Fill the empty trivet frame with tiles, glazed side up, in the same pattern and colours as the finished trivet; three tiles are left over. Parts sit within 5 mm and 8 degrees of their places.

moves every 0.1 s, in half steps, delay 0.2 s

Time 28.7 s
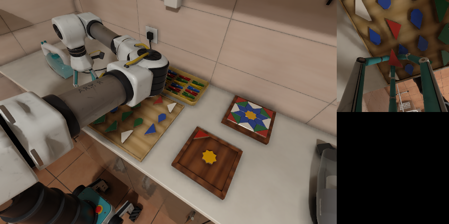C550 R427634385499600500513500401026t500483699i518510700m483510700e495561331

R604494414498480500500
R606498414498482498500i492496498m509497498
R604498414498480498500
R606498414498482500500
R604496414498480500500
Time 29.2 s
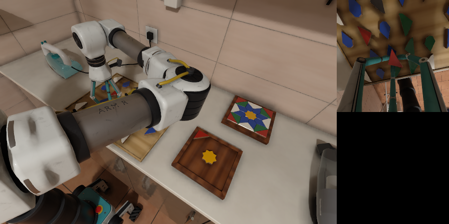C550 R451633366500600500528500404026t500483699i518511700m483511700e515560309

R606498416498482500500
R606498416500482500500
R606498416498482500500
R604496414498480500500e537476360
R604496416498480498500
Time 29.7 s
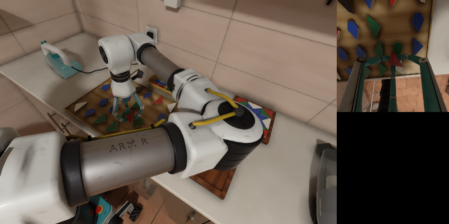C550 R475633348500600500541500409026t500483699i518511700m484511700e529557281

R604496416500480498500
R604498416498482500500t500505499i490496497m508496497
R604498416498482500500
R604500416498482500500
R601502417500482498500
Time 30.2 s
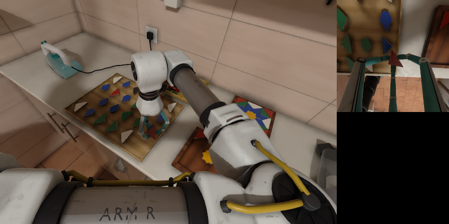C550 R499633329500600499554500416026t500483700i518511700m483510700e533552251

R597508421500482498500
R587512429500484500500
R570516442498488500500
R553516457498490500500
R532514471
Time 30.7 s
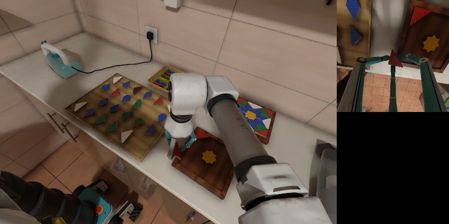C550 R517635315500600500563500422026t500483700i518511700m483510699e529549228

R517510483500496498500
R507504493
hold
hold
R496498499
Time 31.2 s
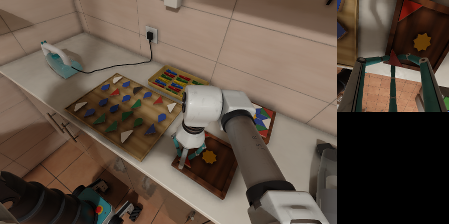C550 R523638311500600499565499424026t500483700i518511700m483510699e528549224

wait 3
R496496501t500504499i491495497m508497498
hold
hold
R496504501
R496512499500502500500
R496516499
R496516499
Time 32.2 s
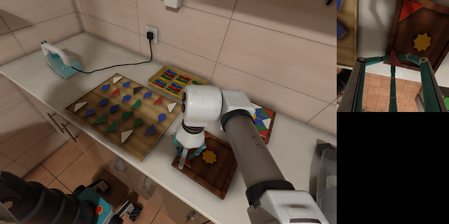C550 R522638311500600499565499424026t500483700i518511700m483510700e528549225

R496512499500502500500
R498510500
hold
R498502500
hold
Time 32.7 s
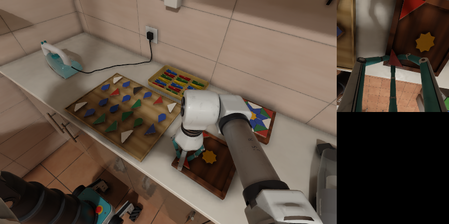C550 R522642311500600499564499423026t500483700i518511700m483510700e528550225

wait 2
Rt500502499i495497498m504499499
R496496499t500501500i500500501m500500501
Rt500499500i501501500m499501500
R498492500t500498500i501501500m498501500
R498482500t500497500i501501499m498501499
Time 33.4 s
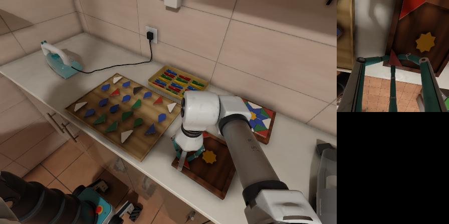C550 R522642311500600499564499423028t500483700i519512700m483511700e528550225

R498468502t500501500i499499500m501500500
R486462512502498500500t500494500i504502500m496502500
R473462525500496500500t500492500i505502500m495502500
R455468546500494500500i503502500e514496543
R441472564500492500500t500497500i501500500e518502567
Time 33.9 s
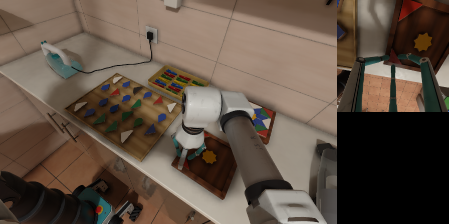C550 R521637313500600500565500424038t500476700i523514700m479513700e528549226

R427478582500490500500
R417484592500488500500
R410492597500488500500
R408496601500488500500
R408498599500488500500
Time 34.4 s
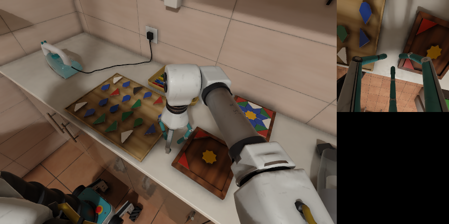C550 R508633328500600499570500428042t500473700i524514700m476514700e532551247

R408498599500488500500e495510625
R408498599500488500500
R408498599502488500500
R408498599502488500500
R408498597502486500500
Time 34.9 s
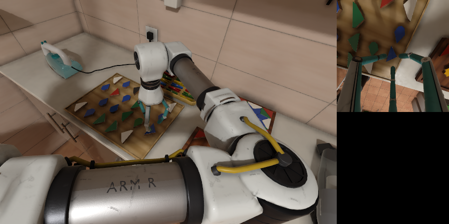C550 R486633352500600499577499436042t500473700i524514700m476514700e530554276

R408498597500486500500
R410498599502488498500
R410498599502488498500
R410498599502488500500
R410502599502486500500
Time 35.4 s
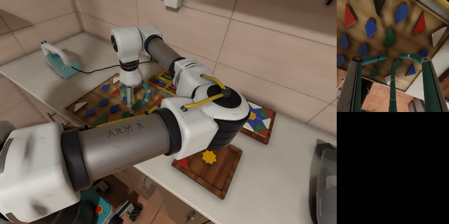C550 R469633372500600499582499443042t500473700i524514700m476514700e519557303

R412506599502488500500
R415514592502488498500
R423520583502490498500
R439524566502492500500
R454524550502494500500
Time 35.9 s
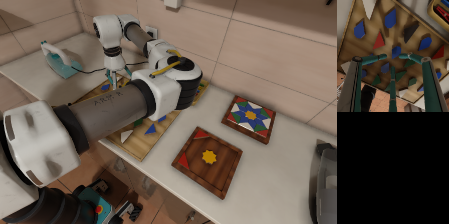C550 R448635395500600499587499451042t500473700i524514700m476514700e502558325

R470520531
R481516517
hold
hold
hold
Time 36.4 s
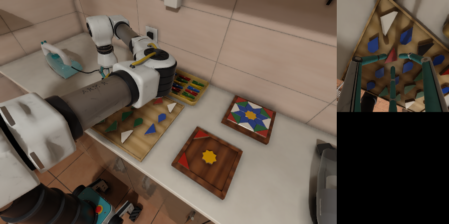C550 R442640402500600499589499454042t500473700i524514700m476514700e494561331

hold
R496498499
R496504499
R496514499
R498522498
R498524498
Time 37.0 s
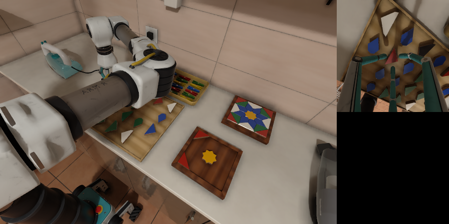C550 R441640402500600500589500454042t500473700i524514700m476514700e494561331

R498522498t500506500i495497500m504497500
R498518500
R496512499t500506500i495497500m504497500
Rt500506500i495497500m505498500
Rt500506500i495497500m505498500
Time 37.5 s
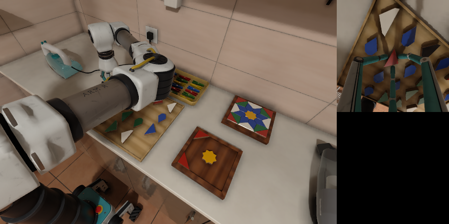C550 R442646402500600499589500454031t500479700i519511700m480511700e494563331

Rt500501500i498499500m501500500
Rt500504498i493496497m506496498
Rt500506497i491495496m507495497
Rt500506498i492495497
R498496500i493496498
